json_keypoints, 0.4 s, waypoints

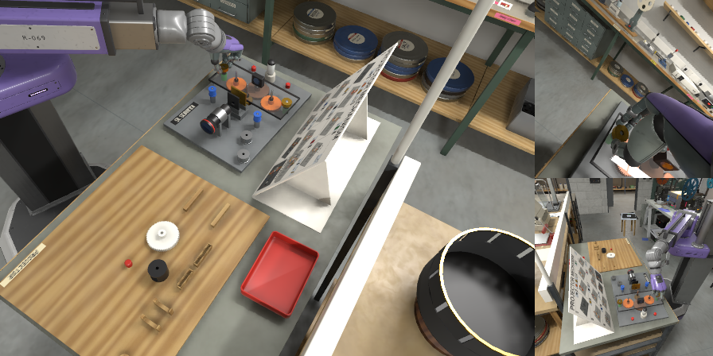R 250 589 65, 0 0 -100, -39 92 0, 21, tips 16 28 122, 24 64 123, 6 65 123, -8 28 69, -16 31 60. Base. Camera 1033 111 842, -42 37 -83, 59 80 6
{"arm": {"points": [250.2, 589.4, 184.6, 258.1, 570.2, 64.6, 241.9, 608.0, 64.5], "thumb": [16.1, 28.5, 121.8], "index": [24.1, 64.2, 123.0], "middle": [5.6, 65.1, 122.6], "ring": [-7.9, 28.5, 69.0], "little": [-16.3, 30.8, 59.7]}, "base": [0.0, 0.0, 0.000]}

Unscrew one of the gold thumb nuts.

{"arm": {"points": [249.9, 589.6, 186.6, 257.4, 578.2, 66.6, 242.6, 599.9, 66.5], "thumb": [17.1, 37.4, 120.0], "index": [22.7, 59.5, 122.1], "middle": [5.7, 61.1, 121.8], "ring": [-7.8, 27.8, 63.9], "little": [-16.3, 30.9, 56.9]}, "base": [0.2, 0.1, 0.000]}
